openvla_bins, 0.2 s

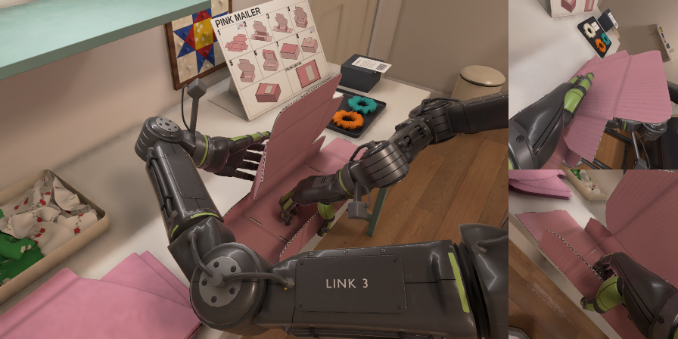R 107 116 770, -6 75 65, -92 -30 26, 57, tips 15 13 125, 21 85 125, 4 86 125, -12 78 122, -28 80 109. L 44 -5 691, 93 37 -6, -14 17 -98, 26, tips 55 -104 75, 27 -143 97, 4 -146 110, -18 -145 98, -40 -123 85. Base. Camera 596, 0 -77 -64

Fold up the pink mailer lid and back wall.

128 128 128 128 128 128 143 128 128 128 128 128 128 128 128 128 128 128 128 128 128 128 119 117 133 114 129 104 72 128 128 128 128 128 128 128 126 126 128 128 128 128 128 128 128 128 128
